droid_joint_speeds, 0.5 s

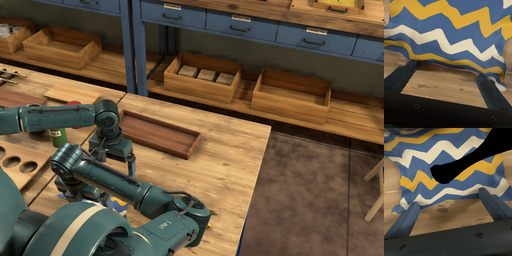R joints 54 11 -81 102 43 -97 83, 388 28 15, 23 1 -97, 2 -100 0, 102. L joints 68 10 -82 67 69 -86 -124, 516 25 13, 0 0 -100, 1 100 0, 105. Torso joints 386. Base. Camera -148 -415 816, 74 23 -63, 33 -94 4

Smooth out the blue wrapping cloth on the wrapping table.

[-0.02, 0.01, 0.00, 0.04, 0.00, -0.03, 0.04, 0.03, 0.00, -0.02, 0.01, -0.04, 0.00, 0.00, -0.01, 0.04, 0.000, 0.000, 0.000, 0.000]
